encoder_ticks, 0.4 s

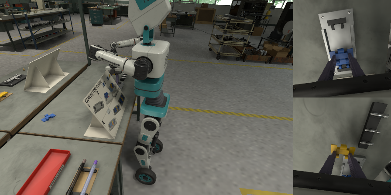R joints 87 59 -96 92 -73 74 -70, 472 -263 84, -6 34 -94, -99 -16 0, 42. L joints 100 -7 -111 86 102 -74 8, 373 -72 59, -1 9 -100, -99 -16 0, 42. Torso joints 405. Base. Camera -179 1039 736, 19 -82 -55, -97 -25 5
3042,2717,958,3093,1221,2896,1253,42,3180,1969,781,3029,3213,1209,2141,42,405,0,0,2048

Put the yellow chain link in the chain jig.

3042,2717,958,3093,1221,2896,1253,30,3163,1965,770,3025,3199,1220,2141,29,405,0,0,2048
